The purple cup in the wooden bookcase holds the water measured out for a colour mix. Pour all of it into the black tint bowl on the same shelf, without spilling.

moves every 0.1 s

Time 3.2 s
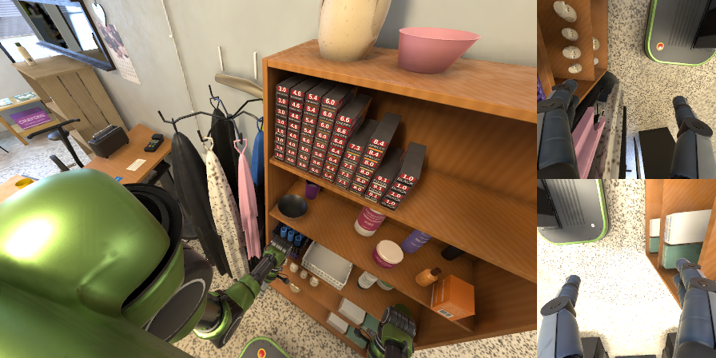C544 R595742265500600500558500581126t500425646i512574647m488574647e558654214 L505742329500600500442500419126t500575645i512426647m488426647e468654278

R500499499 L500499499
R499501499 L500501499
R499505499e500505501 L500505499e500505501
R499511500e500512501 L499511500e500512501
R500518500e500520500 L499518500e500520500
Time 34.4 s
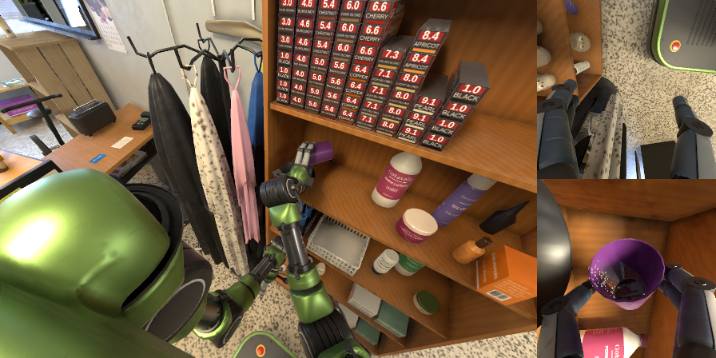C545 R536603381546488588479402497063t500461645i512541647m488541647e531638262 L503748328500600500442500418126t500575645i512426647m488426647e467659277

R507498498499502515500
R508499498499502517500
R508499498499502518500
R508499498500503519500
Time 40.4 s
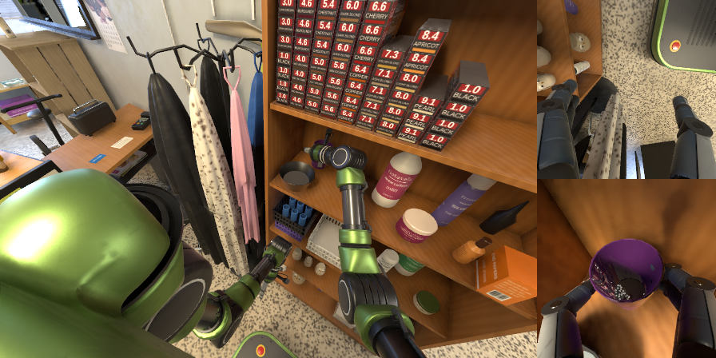C545 R553620408523555580596500472063t500461645i512541647m488541647e554624279 L502748328500600500442500418126t500575645i512426647m488426647e466659277

hold
R500501499
R500501499
R500501498
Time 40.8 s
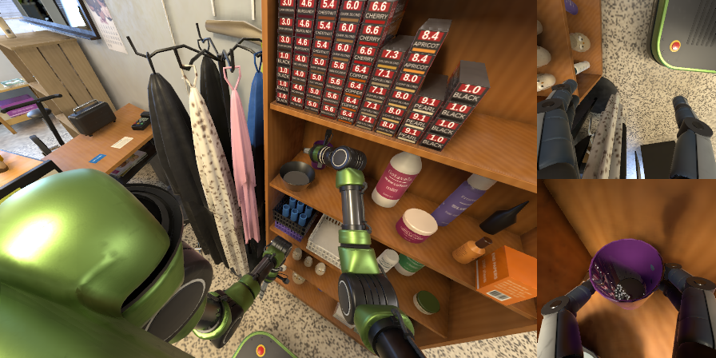C545 R553620408523555580596500472063t500461645i512541647m488541647e554625279 L502748328500600500442500418126t500575645i512426647m488426647e466659277

R500501498
R501501498
R501501498
R501501499
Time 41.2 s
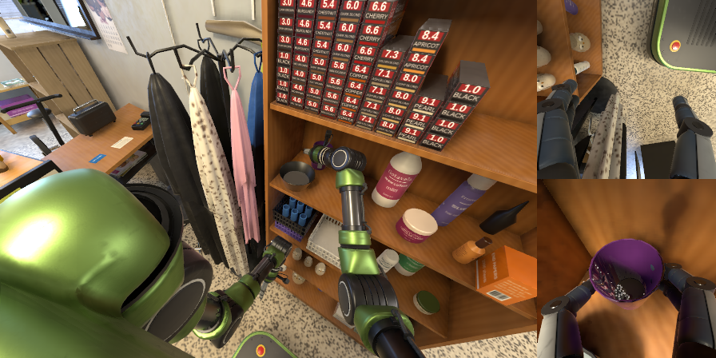C545 R553621408523555580596500472063t500461645i512541647m488541647e554625279 L502748328500600500442500418126t500575645i512426647m488426647e466659277

R501502499
R500502498
R500502498
hold
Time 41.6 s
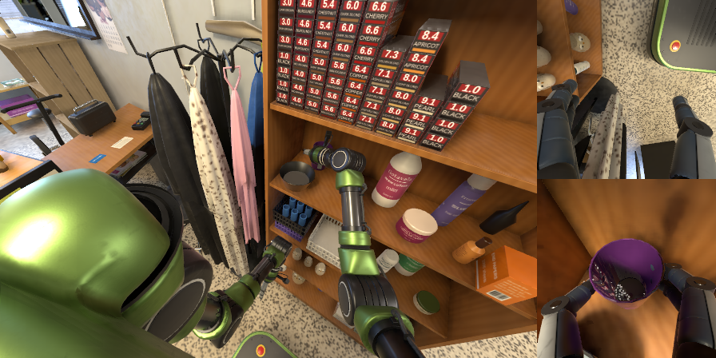C545 R553622408523555580596500472063t500461645i512541647m488541647e554625279 L502748328500600500442500418126t500575645i512426647m488426647e466659277

R500499498
hold
hold
hold
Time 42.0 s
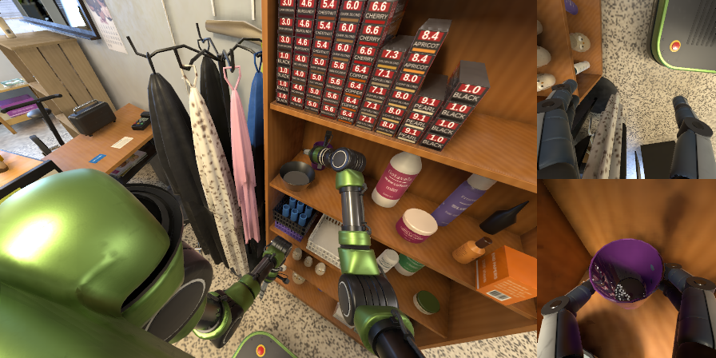C545 R553622408523555580596500472063t500461645i512541647m488541647e554625279 L502748328500600500442500418126t500575645i512426647m488426647e466659277

hold
hold
Rt500515498i500488499m500487499
Rt500506500i500495500m500495500
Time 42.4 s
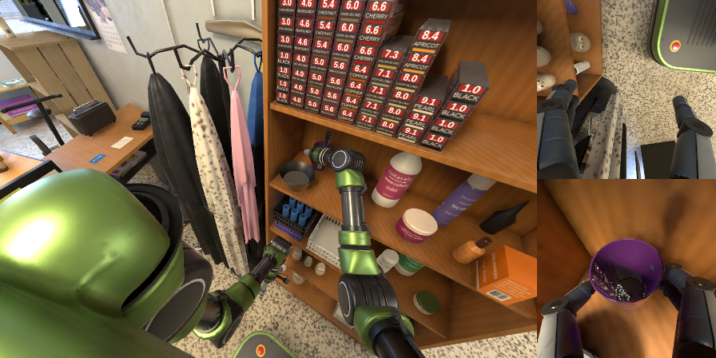C545 R553621408523555580596500472063t500461645i512541647m488541647e554625279 L502748328500600500442500418126t500575645i512426647m488426647e466659277

Rt500499500i500501500m500501500
Rt500498500i500502500m500502500
Rt500497500i500503500m500503500
Rt500496500i500504500m500504500
